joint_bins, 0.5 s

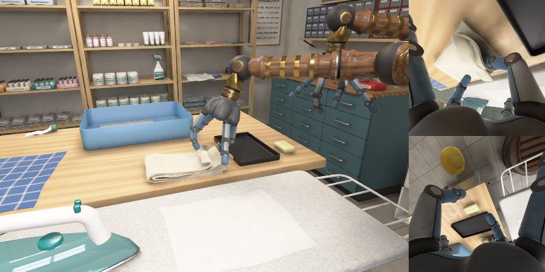R joints 31 90 -81 100 91 -99 -41, 678 -73 182, 0 0 -100, -34 94 0, 75, tips 0 -47 179, 146 0 158, 0 47 179, -146 0 158. L joints -45 85 93 92 -102 -69 47, 740 349 65, 0 42 -91, 0 -91 -42, 51, tips 0 35 179, 146 0 158, 0 -35 179, -143 0 160. Torso joints 298. Camera -67 622 424, 89 -29 -35, -32 -95 -2

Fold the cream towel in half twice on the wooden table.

128 127 127 128 127 128 128 98 128 128 128 128 128 128 128 128 128 128 128 128 133 144 138 130 140 115 115 66 128 128 128 128 128 128 128 128 128 128 128 128 130
